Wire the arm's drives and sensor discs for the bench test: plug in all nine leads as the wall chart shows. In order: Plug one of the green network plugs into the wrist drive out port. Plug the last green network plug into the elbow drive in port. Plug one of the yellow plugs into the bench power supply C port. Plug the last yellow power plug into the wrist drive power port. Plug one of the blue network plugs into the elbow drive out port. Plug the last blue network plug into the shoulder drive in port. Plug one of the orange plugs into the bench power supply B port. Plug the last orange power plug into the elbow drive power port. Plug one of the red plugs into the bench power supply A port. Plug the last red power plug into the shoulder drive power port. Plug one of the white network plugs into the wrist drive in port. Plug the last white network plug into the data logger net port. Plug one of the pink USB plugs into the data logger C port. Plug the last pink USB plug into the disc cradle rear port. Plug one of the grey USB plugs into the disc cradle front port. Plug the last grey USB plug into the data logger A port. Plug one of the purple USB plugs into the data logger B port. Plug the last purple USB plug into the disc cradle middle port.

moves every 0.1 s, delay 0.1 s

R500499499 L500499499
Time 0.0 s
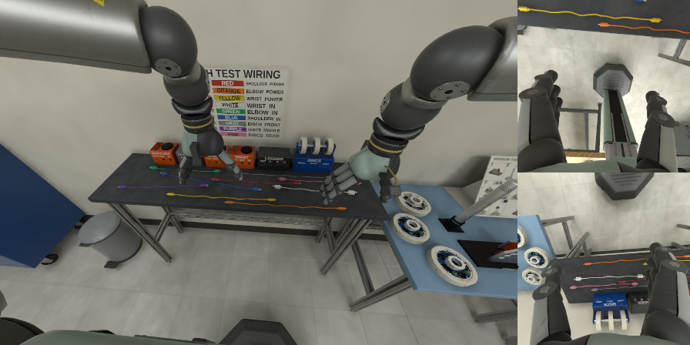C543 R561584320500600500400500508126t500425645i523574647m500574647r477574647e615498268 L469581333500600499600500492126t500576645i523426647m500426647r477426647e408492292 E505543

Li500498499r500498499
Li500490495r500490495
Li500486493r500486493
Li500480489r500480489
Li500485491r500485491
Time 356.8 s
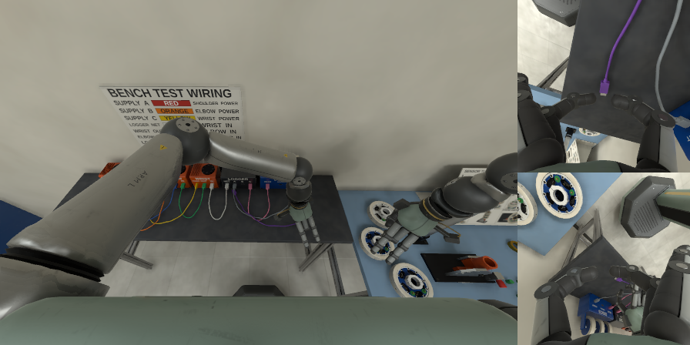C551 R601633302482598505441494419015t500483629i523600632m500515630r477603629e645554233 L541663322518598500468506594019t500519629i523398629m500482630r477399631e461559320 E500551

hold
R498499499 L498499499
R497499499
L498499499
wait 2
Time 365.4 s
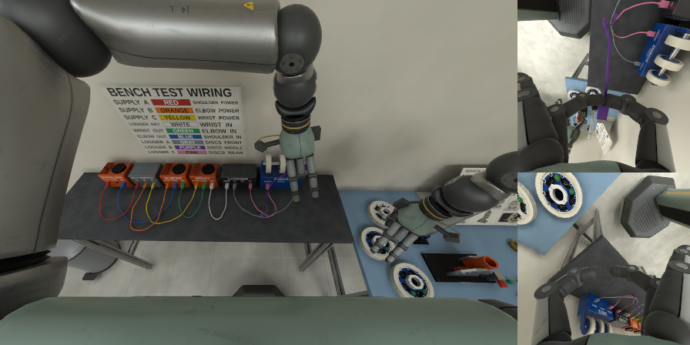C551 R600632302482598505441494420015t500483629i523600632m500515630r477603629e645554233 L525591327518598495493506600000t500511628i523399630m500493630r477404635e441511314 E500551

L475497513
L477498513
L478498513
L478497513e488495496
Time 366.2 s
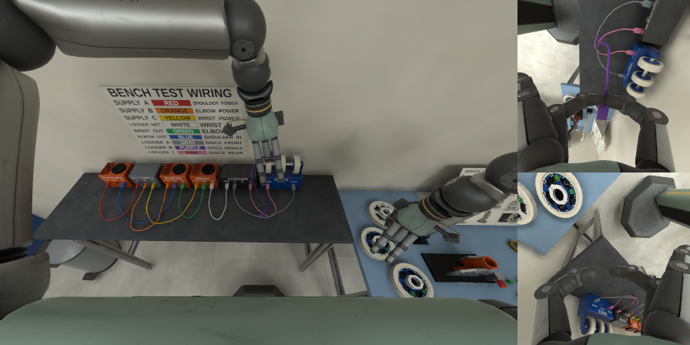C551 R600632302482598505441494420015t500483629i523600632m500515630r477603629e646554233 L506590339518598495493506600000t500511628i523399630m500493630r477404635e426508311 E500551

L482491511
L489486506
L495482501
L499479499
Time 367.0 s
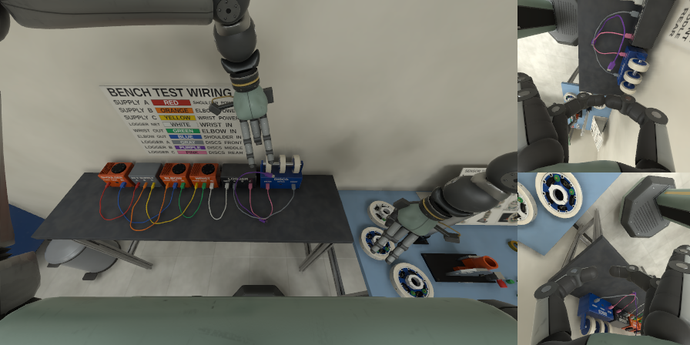C551 R600632302482598505441494420015t500483629i523600632m500515630r477603629e645554233 L500577343518598495493506600000t500510628i523399630m500495629r477403634e424501306 E500551

Lr500497497
Lr500497497
Lr500497497
Lr500497497
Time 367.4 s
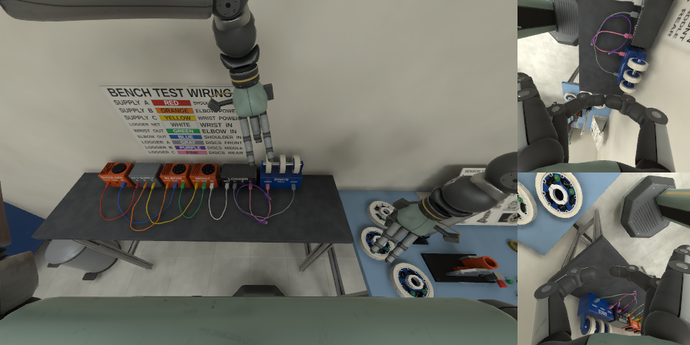C551 R600632302482598505441494420015t500483629i523600632m500515630r477603629e646554233 L500576344518598495493506600000t500510628i523399630m500495629r477402633e424499305 E500551

L499499498t500500501i500499499m500498501r500496496
R494500501t500496500m500504500 L495502496t500504501i500498498m500493502r500497498
R487502505500501500500t500495500m500506500 L488506494500499500500t500507501m500490502r500498498
R474504511500503500500t500495500 L477512491500497500500t500509501m500490501r500496496
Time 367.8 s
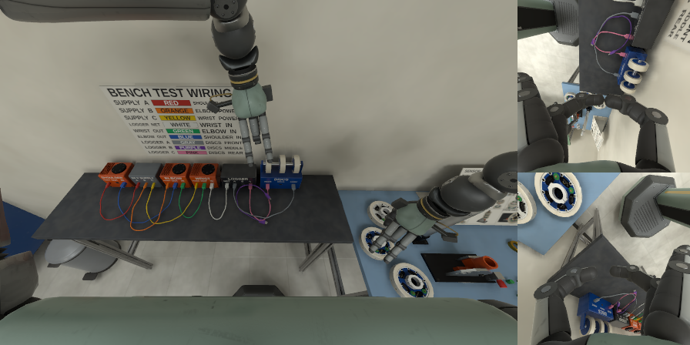C551 R599633303482598505441494420018t500481629i523600632m500517630r477603629e645553234 L499577343517598495493506600002t500511628i523399631m500491630r477401632e423499305 E500551

R462506518501504500500 L467517488500495500500i500497497m500493500
R454508523501505500500 L460521485500494500500t500504500
R450509524500505500500 L457524483500494500500
R451509523500505500500 L457524482500494500500
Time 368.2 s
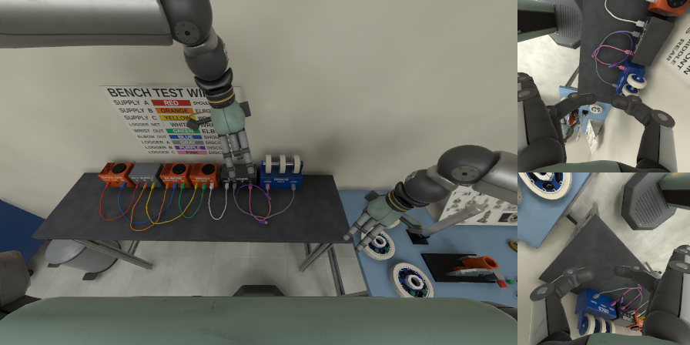C551 R583636311483598506436494424026t500478629i523600632m500521631r477603629e644548251 L485585338518598497485506599018t500519629i523399631m500483630r477398629e409504303 E500551

R452510523501505500500e476490560 L457524481500493500500e460516484
R452510523501506501500e472492558 L457524481500493500500e462516481
R451509524501506501500 L457524481500493500500e463518480
R451509523501505500500 L457524481500494500500
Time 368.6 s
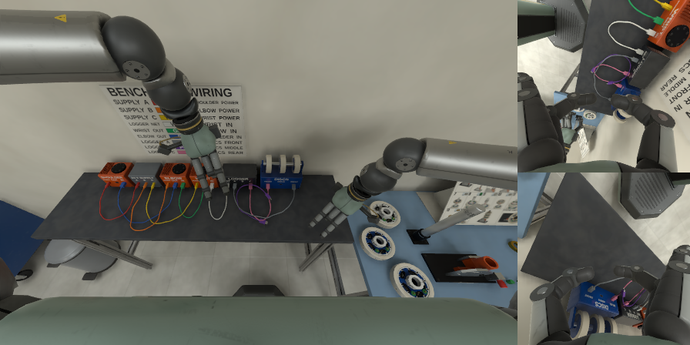C551 R562641322483598508430494429026t500478629i523600632m500521631r477603629e635543277 L467596330518598499475506597019t500519629i523399631m500483630r477398629e391511296 E500551

R451510524501505500500 L456525481500494500500
R450510524500505501500 L456525482499493500500
R451510524500505500500 L456524482499493501500
R452509524501505500500 L457524481500494501500
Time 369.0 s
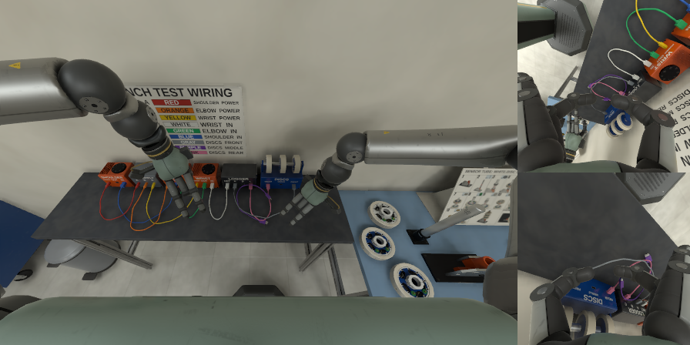C551 R540646332484598509424494435026t500478629i523600632m500521631r477603629e618544299 L449607323519598500466506594019t500519629i523399631m500483630r477398629e376521285 E500551

R453509523501505500500e453507531 L458524481500494500500e473524465
R454510522501505500500e452507527 L459524481500493500500e476524463
R454510522501505501500e453510523 L458524482500493501500
R462508518500504501500e459508516 L457524481500493501500
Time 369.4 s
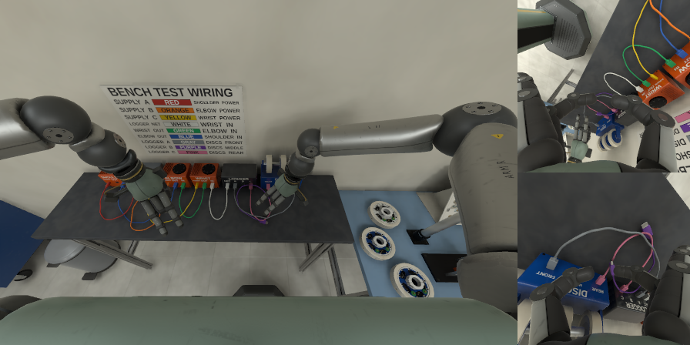C551 R520650343485598510419494441026t500478629i523600632m500521631r477603629e598548313 L430618315519598502457506590019t500519629i523399631m500483630r477398629e363532269 E500551

R476505513500503500500 L458524482500494501500
R488503506501502500500 L461523482500494501500
R496501502 L464521483500494501500
L471517486500495501500
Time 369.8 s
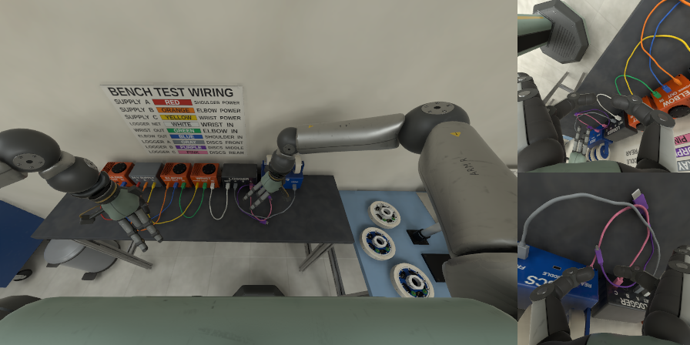C551 R510653348486598511417494444026t500478629i523600632m500521631r477603629e585550318 L413628308518598504448506585019t500519629i523399631m500483630r477398629e356546250 E500551

L479512489500496501500
L488507494
L496502498
hold
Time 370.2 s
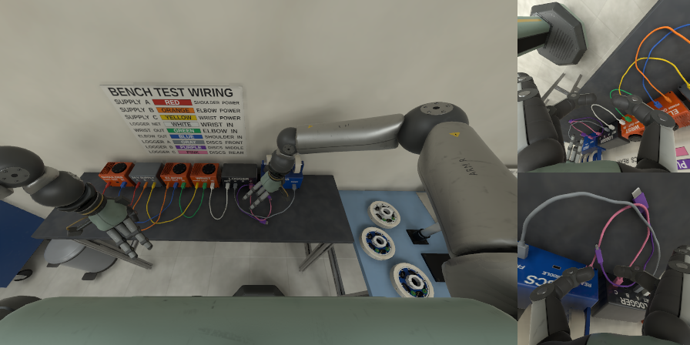C551 R510653348485598511417494444026t500478629i523600632m500521631r477603629e585551319 L404633305518598505444506583019t500519629i523399631m500483630r477398629e355553240 E500551

R501499499 L501499499500500500500
hold
hold
hold
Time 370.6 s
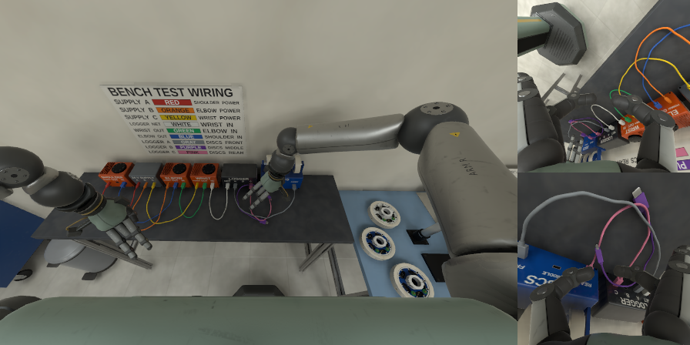C551 R510653348485598511417494444026t500478629i523600632m500521631r477603629e585550319 L404633305518598505444506583019t500519629i523399631m500483630r477398629e355553240 E500551

L502498499
R503499499 L503498499
L503499499
L502499499
hold
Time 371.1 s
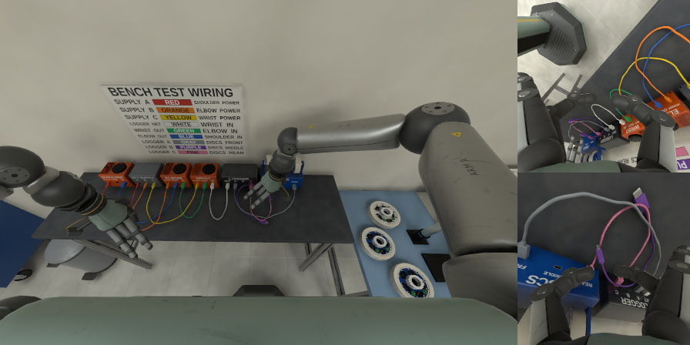C551 R510653348485598511417494444026t500478629i523600632m500521631r477603629e585550318 L404633305518598505444506583019t500519629i523399631m500483630r477398629e355553240 E500551

hold
R501507500 L501499499
R501515500
R501519500500499500500
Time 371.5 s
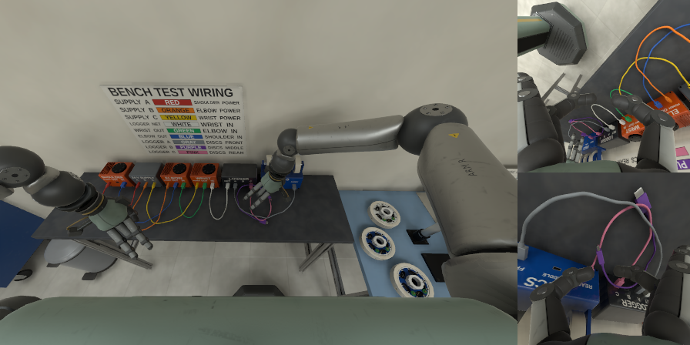C551 R510655349486598511417494444026t500478629i523600632m500521631r477603629e585551319 L404633305518598505444506583019t500519629i523399631m500483630r477398629e355553240 E500551

R501519500
R502516500
R502512499
R501506499
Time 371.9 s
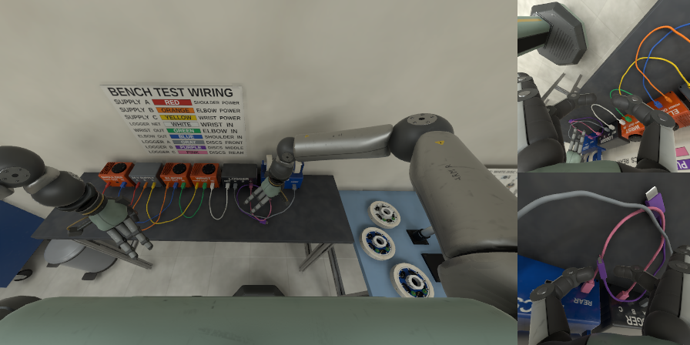C551 R510663349485598511418494444026t500478629i523600632m500521631r477603629e583556318 L404633305518598505444506583019t500519629i523399631m500483630r477398629e355553240 E500551

hold
hold
hold
R501501499t500505500i500503497m500497500
R501503499t500507500m500495500
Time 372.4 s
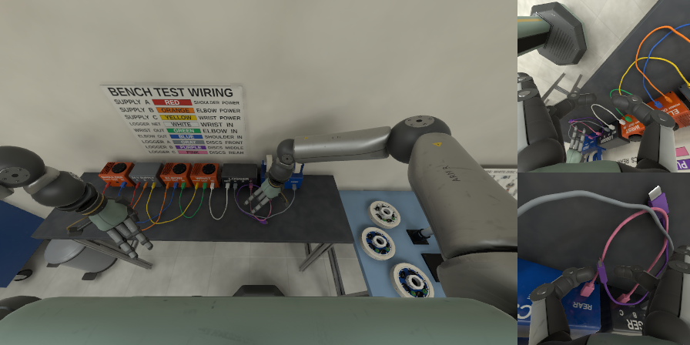C551 R510664349485598511418494444026t500478629i523600632m500521631r477603629e583558319 L404633305518598505444506583019t500519629i523399631m500483630r477398629e355553240 E500551

Rt500506500
Ri500503497m500495500
Rt500502500m500495500
Rt500502500m500495500
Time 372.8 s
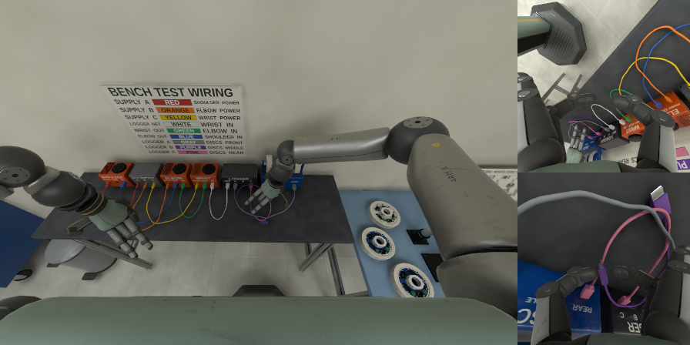C551 R510665349485598511418494444015t500484629i523599632m500516631r477603629e583558319 L404633305518598505444506583019t500519629i523399631m500483630r477398629e355553240 E500551

Rt500503500m500495500
R501500499t500504500m500495500
Rt500504500m500495500
Rt500501498i500503497m500497498r500499501
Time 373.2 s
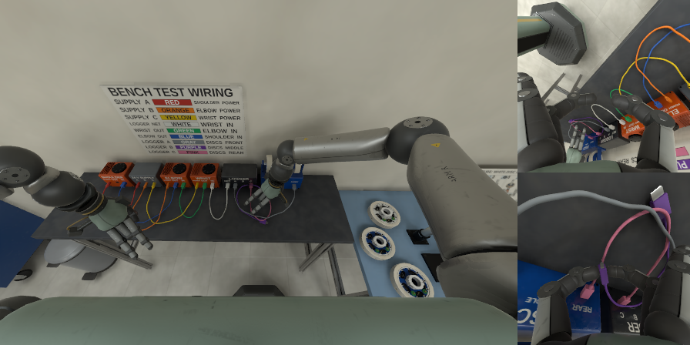C551 R510665349485598511418494444008t500486630i523599632m500511631r477603629e583558319 L404633305518598505444506583019t500519629i523399631m500483630r477398629e355553240 E500551

Rt500504496i500501499m500492494r500495504
R501498499t500507494i500498502m500487491r500494505
R500493499t500508494i500495504m500487492r500494505
R499487499t500509495i500494504m500487493r500494505
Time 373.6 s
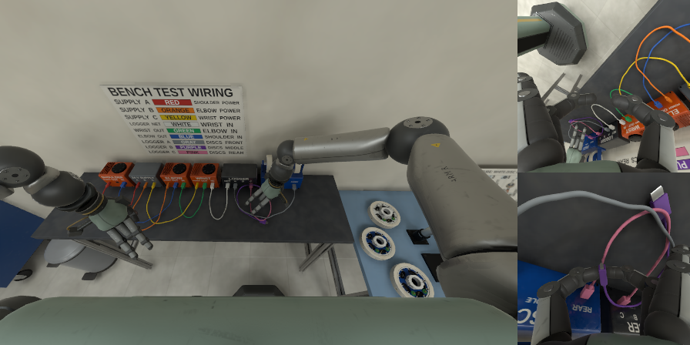C551 R510665349485598511418494444005t500486628i523597634m500509629r477599632e583558318 L404633305518598505444506583019t500519629i523399631m500483630r477398629e355553240 E500551

R499481498i500494504r500494505
R499478497i500495503r500493505
R499480498i500493504r500493504
R500485498i500493504r500494504
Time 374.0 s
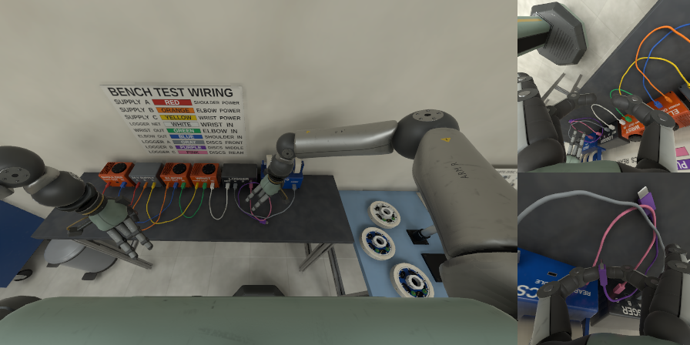C551 R509657348485598511418494443005t500486629i523590639m500509629r477591638e584554319 L404633305518598505444506583019t500519629i523399631m500483630r477398629e355553240 E500551

R501491499i500493504r500493504
Ri500494503r500493504
Ri500495502r500495502
Rr500496502
